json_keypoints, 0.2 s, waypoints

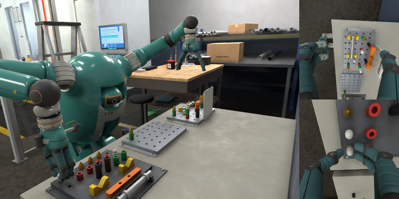R 388 -481 35, -1 -1 -100, 100 0 -1, 21, tips 0 -20 145, 12 18 147, -12 18 146. L 417 333 226, 0 0 -100, 100 -1 0, 126, tips 0 75 145, 12 -74 147, -12 -74 147. Base. Camera 908 -757 390, -56 78 -27, 82 57 -4
{"right": {"points": [388.2, -479.5, 154.6, 367.0, -480.8, 34.7, 408.0, -481.0, 34.5], "thumb": [0.0, -19.9, 145.5], "index": [11.5, 18.2, 146.8], "middle": [-11.5, 18.1, 146.1]}, "left": {"points": [416.1, 333.3, 346.3, 489.5, 332.3, 226.5, 343.5, 334.0, 226.0], "thumb": [0.0, 75.1, 145.4], "index": [11.5, -74.0, 146.6], "middle": [-11.5, -74.0, 146.6]}, "base": [0.0, 0.0, 0.000]}

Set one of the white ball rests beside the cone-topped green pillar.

{"right": {"points": [388.2, -479.4, 150.6, 367.1, -480.8, 30.7, 407.9, -481.0, 30.5], "thumb": [0.0, -19.3, 145.5], "index": [11.5, 17.8, 146.2], "middle": [-11.5, 18.2, 146.1]}, "left": {"points": [416.1, 333.4, 346.2, 489.6, 332.4, 226.5, 343.5, 334.1, 226.0]}, "base": [0.0, -0.1, 0.000]}
